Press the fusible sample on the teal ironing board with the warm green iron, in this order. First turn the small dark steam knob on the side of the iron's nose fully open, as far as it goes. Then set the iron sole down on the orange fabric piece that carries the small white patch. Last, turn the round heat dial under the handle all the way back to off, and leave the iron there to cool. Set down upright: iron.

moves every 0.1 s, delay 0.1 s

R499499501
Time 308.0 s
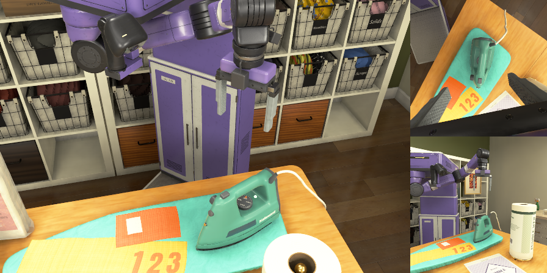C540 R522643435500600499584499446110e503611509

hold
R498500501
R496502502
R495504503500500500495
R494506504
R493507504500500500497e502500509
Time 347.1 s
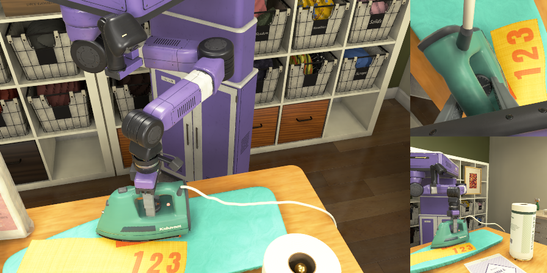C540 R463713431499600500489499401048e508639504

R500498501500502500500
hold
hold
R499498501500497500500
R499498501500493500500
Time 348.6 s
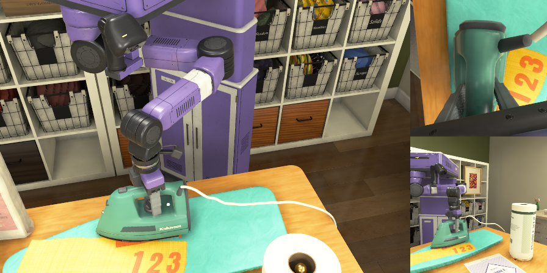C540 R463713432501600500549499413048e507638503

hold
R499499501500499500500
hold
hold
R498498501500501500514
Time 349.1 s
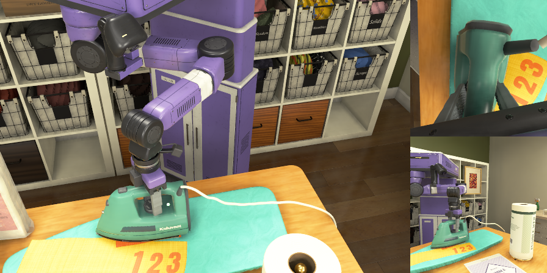C540 R463713432500600499552499415048e508639504

R498498501500501500508
R499499501500500500500
hold
R500499500500503500500
R499498500500510500500
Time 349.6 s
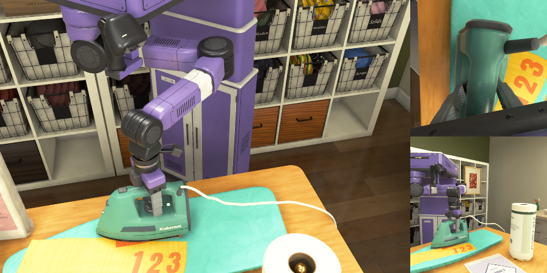C540 R463713432500600499550499414056e507639504

R499498500500518500500
R499499501500525500500e500498500
R500499501500529500500
R500498501500530500500
R500499500499526500500
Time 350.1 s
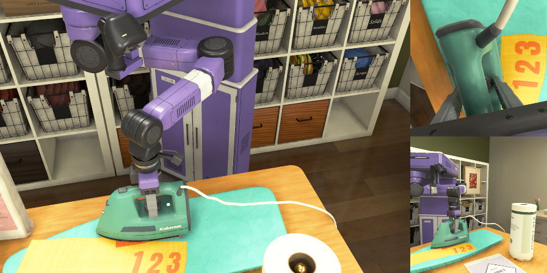C540 R463713431500600500505500400056e507639503

R499499501499520500500
R499498501500513500500
hold
hold
hold
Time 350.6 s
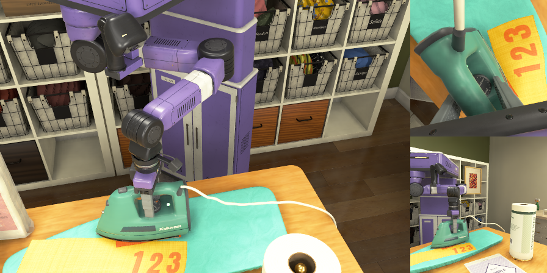C540 R463713431499600499485499401056e508640504

R499499501500500500497
R499499501500500500496
hold
R499499501500500499497
hold
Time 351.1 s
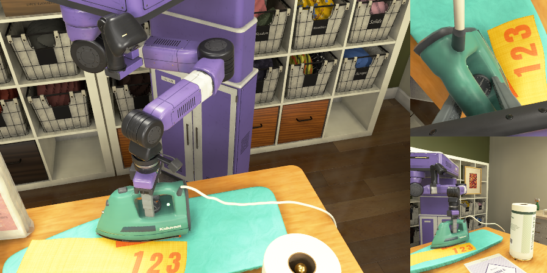C540 R463713431499600500485499401049e508640504

R499498501500500500497
hold
hold
hold
hold
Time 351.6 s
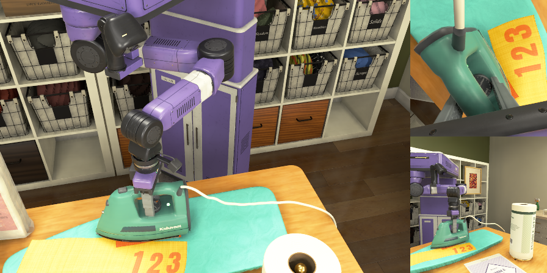C540 R463713431500600500485500401048e507640503

hold
hold
hold
hold
R499498501500498500500
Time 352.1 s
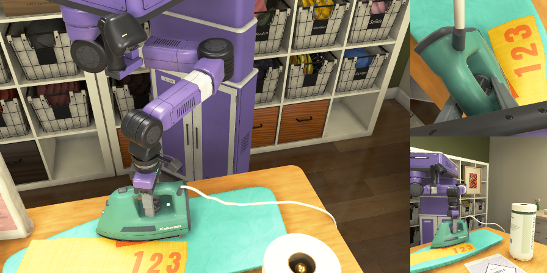C540 R463713431500600500485500401048e507640503

R499499501500496500500e501496502
R499499501499491500500
R499499500500486500500
R499499500500482500500
R498499500499480500500
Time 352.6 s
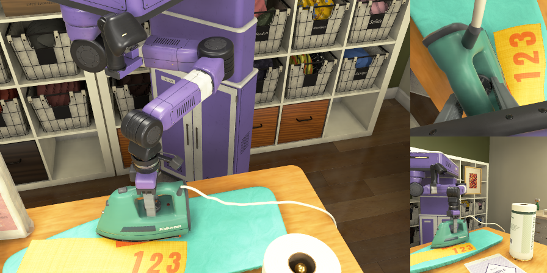C540 R463713431500600500502500400048e507639503

R498499501499480500500
R499499501500480500500e500498500
R499499501500480500500
R499499501500481500500
R499499501500485500500
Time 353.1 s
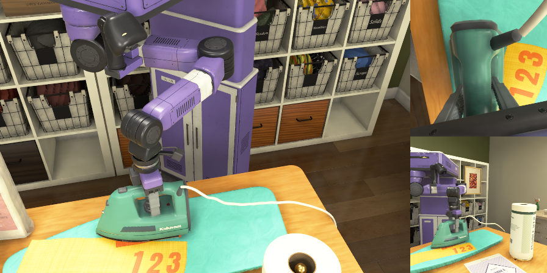C540 R463713431500600500542499409048e507639503

R499499501499489500500
R499498501499494500500
R499498501500498500500
hold
hold
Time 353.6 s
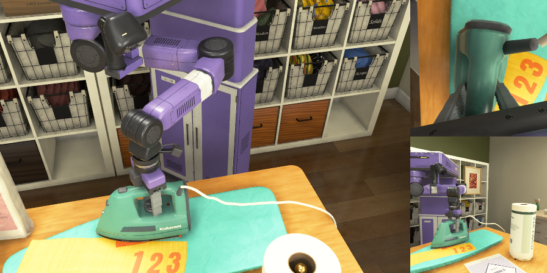C540 R463713432500600499552499414048e508639504

R499499501500500500508
hold
hold
hold
R500498500500503500500
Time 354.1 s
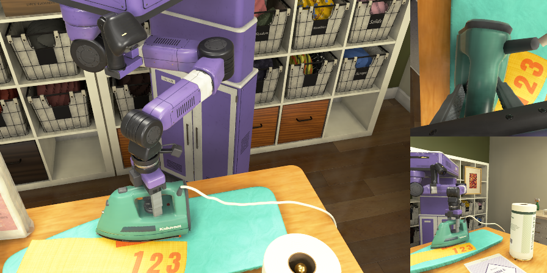C540 R463713432500600499552499414056e507639504

R500498500500510500500e500498500
R499498500500518500500
R499499501500525500500
R500499501500529500500e500498501
R500499501500529500500
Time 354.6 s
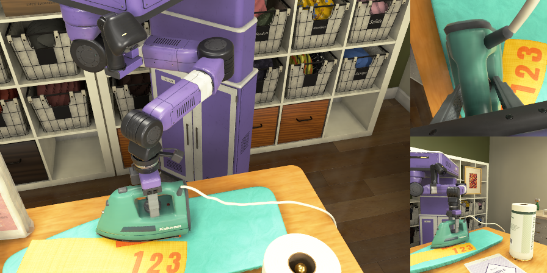C540 R463713431500600500517500401056e507639503

R499498501500526500500
R499498501499521500500
R500499501499513500500
R500499501500505500500
hold
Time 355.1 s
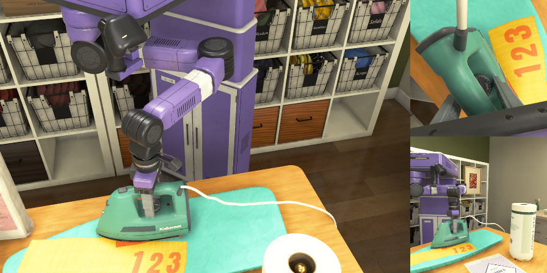C540 R463713431500600499485499401056e508639504

hold
R499499500500500500497
R499499500500500500496
hold
R499498501500500500497
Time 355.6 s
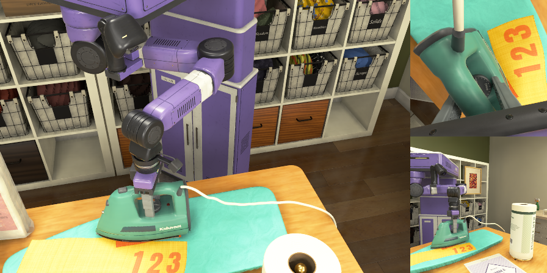C540 R463713431499600500485499401052e507639504

hold
R499499501500500500497
hold
hold
hold
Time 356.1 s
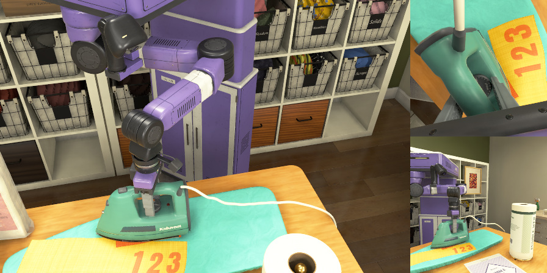C540 R463713431499600500484500401048e507639504

hold
hold
hold
hold
hold
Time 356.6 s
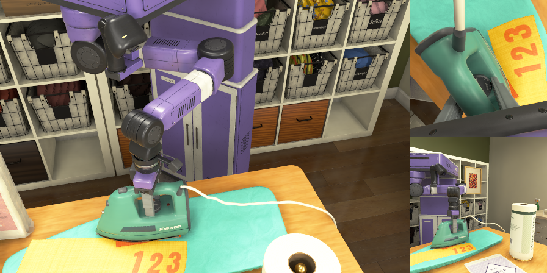C540 R463713431499600500484500401048e507639504

R499499501499498500500
R499499501499496500500
R499499501500492500500
R499499501500487500500
R499499501500484500500e500496500
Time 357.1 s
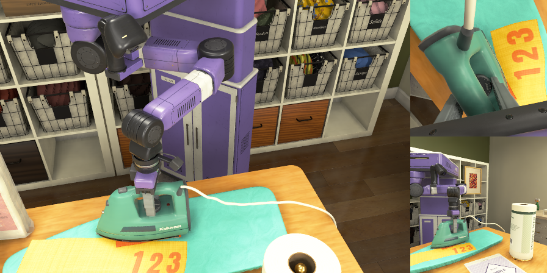C540 R463713431499600499497499400048e508640504

R499499501500483499500
R499499501500482499500
R499499501500482500500
R498499501500482500500
R499499501500482500500
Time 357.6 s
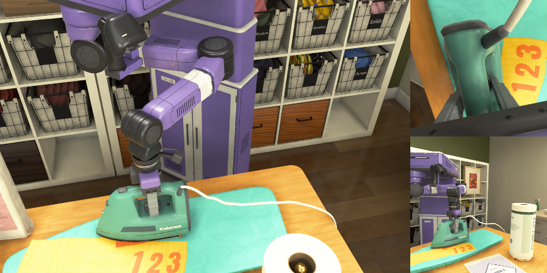C540 R463713431500600499530499405048e507639503

R499499501500485500500
R499499501500490500500
R499499501500494500500
hold
hold
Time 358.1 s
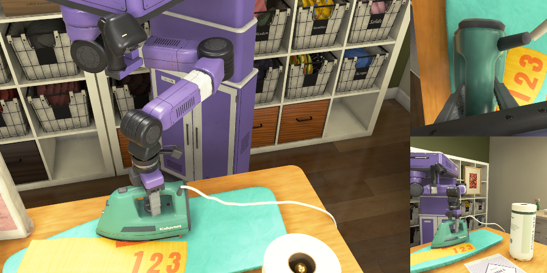C540 R463713431500600499545499411048e507639503

R500499501500500500518
hold
hold
hold
R499498501
